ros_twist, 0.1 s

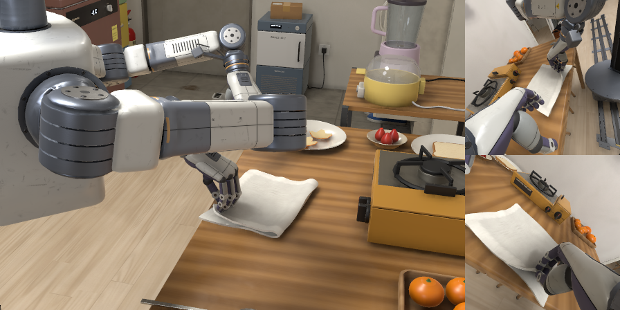R 420 62 29, 4 -4 -100, 73 -69 6, 0, tips 18 44 122, 23 59 126, 4 57 125, -13 53 122, -28 55 109. L 556 251 109, -11 1 -99, 5 100 0, 73, tips 15 -3 125, 21 -91 125, 4 -90 125, -13 -91 122, -27 -91 108. Base. Camera -77 -894 643, 43 80 -42, 88 -47 2

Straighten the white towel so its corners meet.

right_twist: {linear: {x: -0.015, y: -0.022, z: 0.045}, angular: {x: 0.09, y: 0.06, z: 0.01}}
right_gripper: {position: 0.000}
right_thumb: {thumb_x: 0.000, thumb_y: 0.000, thumb_z: 0.000}
right_index: {index_x: 0.000, index_y: 0.000, index_z: 0.000}
right_middle: {middle_x: 0.006, middle_y: -0.009, middle_z: -0.008}
right_ring: {ring_x: 0.000, ring_y: 0.000, ring_z: 0.000}
right_little: {little_x: 0.000, little_y: 0.000, little_z: 0.000}
left_twist: {linear: {x: 0.000, y: 0.000, z: 0.000}, angular: {x: 0.00, y: 0.00, z: 0.00}}
left_gripper: {position: 0.073}
left_thumb: {thumb_x: 0.000, thumb_y: 0.000, thumb_z: 0.000}
left_index: {index_x: 0.000, index_y: 0.000, index_z: 0.000}
left_middle: {middle_x: 0.000, middle_y: 0.000, middle_z: 0.000}
left_ring: {ring_x: 0.000, ring_y: 0.000, ring_z: 0.000}
left_little: {little_x: 0.000, little_y: 0.000, little_z: 0.000}
cmd_vel: {linear: {x: 0.000, y: 0.000}, angular: {z: 0.00}}
